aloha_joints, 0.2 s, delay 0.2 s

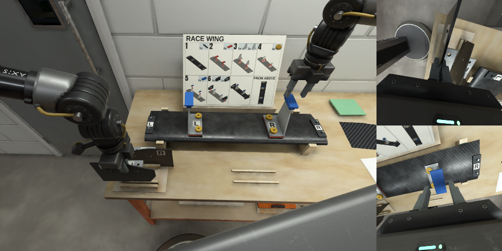R joints 123 58 -133 93 -76 17 -43, 491 -512 251, -1 0 -100, -28 -96 0, 46. L joints 102 13 -118 118 -63 3 86, 412 113 150, -6 1 -100, 96 -27 -6, 4. Torso joints 813. Base. Head -15 52. Camera 123 -20 682, 60 -16 -79, -25 -97 0
[1.781, 0.224, -2.054, 2.058, -1.092, 0.050, 1.509, 0.03, 2.152, 1.006, -2.324, 1.623, -1.319, 0.292, -0.745, 0.42, 0.813, 0.000, 0.000, 0.000, -0.258, 0.908]

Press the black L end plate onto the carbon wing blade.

[1.831, 0.235, -2.020, 2.082, -1.113, 0.104, 1.526, 0.00, 2.151, 1.005, -2.324, 1.623, -1.318, 0.291, -0.745, 0.42, 0.813, 0.000, 0.000, 0.000, -0.258, 0.908]
